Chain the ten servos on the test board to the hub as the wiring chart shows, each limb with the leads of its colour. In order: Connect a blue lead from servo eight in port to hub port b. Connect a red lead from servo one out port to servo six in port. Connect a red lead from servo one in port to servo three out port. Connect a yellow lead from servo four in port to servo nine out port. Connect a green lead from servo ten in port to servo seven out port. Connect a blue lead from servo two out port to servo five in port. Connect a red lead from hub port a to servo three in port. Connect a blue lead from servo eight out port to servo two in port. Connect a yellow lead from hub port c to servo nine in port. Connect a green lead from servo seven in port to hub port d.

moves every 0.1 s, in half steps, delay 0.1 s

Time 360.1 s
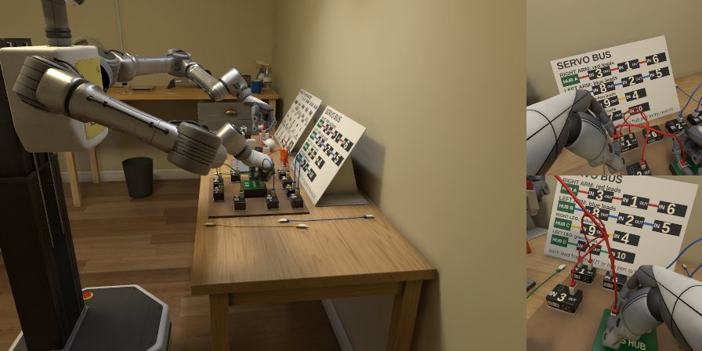C520 R501618562497591541600501505000t518539621i519563623m507548568r489546560e464558452 L503583595507591459402499481000t518461622i519438623m507451568r489454560e408525670

Rt504527487 Lt500474486
Rt504527487 Lt500474486
Rt504527487 Lt500474486
R498510498t504527487 Lt500474486
R498502498t503523490i504479489 Lt500474486
R498498498t501510497i502491496 Lt500474486
Rt500500499i500499500 Lt500474486
Ri499500500 Lt500474486i505523487
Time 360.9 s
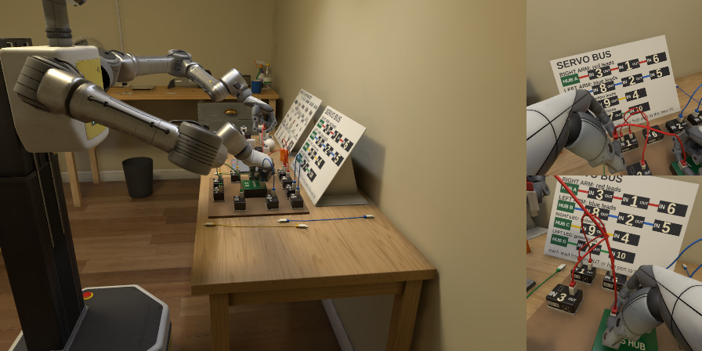C520 R501618562496591541600502505000t518539622i519563623m507548568r489546560e464558452 L503583595507591459402499481000t518461622i519438623m507451568r489454560e408525670

R497498496t500501500 Lt500474486
R497490492t500501500 Lt500474485i505523486
R500480486t500499500i500500499 Lt500474485
R501464476t499496500i500503499 L499498496t500474486
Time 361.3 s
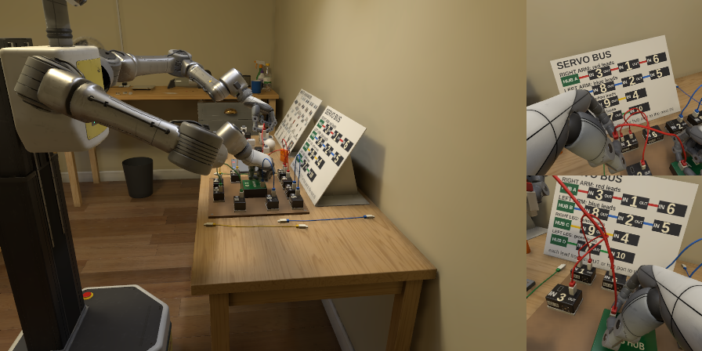C520 R501617561496591541600502505003t518538622i518564624m507548568r489546560e464558452 L503583595507591459402499481000t518461622i519438624m507451568r489454560e408525670

R502450466t499492500i500507499m500499505r500498505e506462471 L499498494t500474486
R503436460t499494500i499507500m500498508r500497509e507448465 L499496490t500474486
R504424454m500499509r500497508e504440456 L500498488t500474485
R505412448m500500507r500499505e500434452 L500498484t500474485
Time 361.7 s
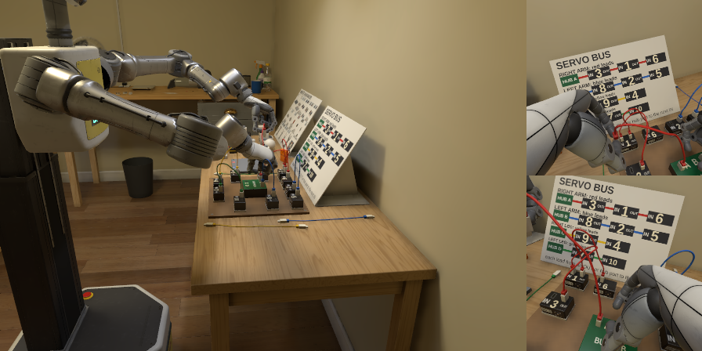C520 R501608555497591541600501505012t517531622i518571623m507547572r489544565e464551445 L503583594507591459402499481000t518461622i519438624m507451568r489454560e409526670

R505404444r500500503e497428449 L500502482t500474485
R508406441e491426444 L500514482t500474486
R508416437m500500501e485432444 L500534486t500474486
R507434432e479444443 L499562490t500474486
